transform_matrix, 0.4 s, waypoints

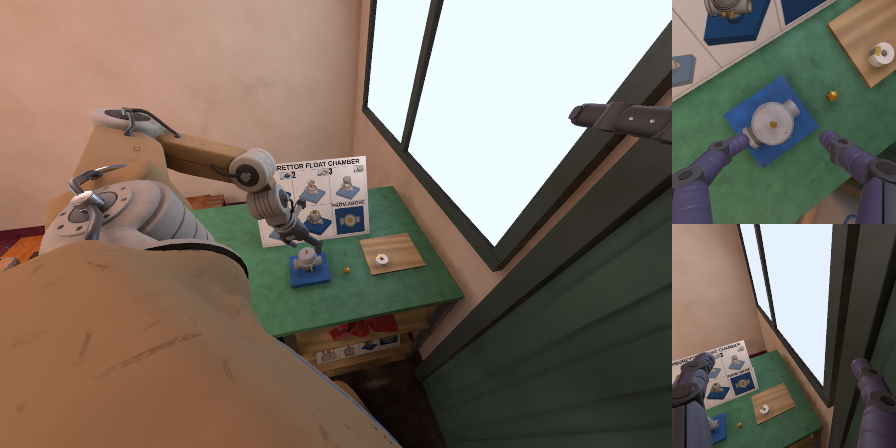R 385 11 594, 74 62 -27, 60 -79 -16, 126, tips 0 -74 146, 0 74 147. L 281 443 150, 33 5 -94, 45 -89 11, 66, tips 0 42 146, 0 -41 146. Base. Head 49 45. Camera 70 64 669, 47 53 -70, 75 -66 0
right matrix: 0.309 0.598 0.740 0.385 0.043 -0.786 0.617 0.011 0.950 -0.158 -0.268 0.594; gripper: 0.126; thumb: 0.000 -0.074 0.146; index: 0.000 0.074 0.147
left matrix: 0.830 0.450 0.330 0.281 0.460 -0.886 0.050 0.443 0.315 0.110 -0.943 0.150; gripper: 0.066; thumb: 0.000 0.042 0.146; index: 0.000 -0.041 0.146
base: 0.000 0.000 0.000
head: 0.852 0.779

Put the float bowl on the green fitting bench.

right matrix: 0.308 0.597 0.741 0.386 0.042 -0.786 0.617 0.011 0.950 -0.159 -0.267 0.594
left matrix: 0.918 0.146 0.369 0.272 0.135 -0.989 0.057 0.454 0.373 -0.003 -0.928 0.138; gripper: 0.067
head: 0.850 0.778
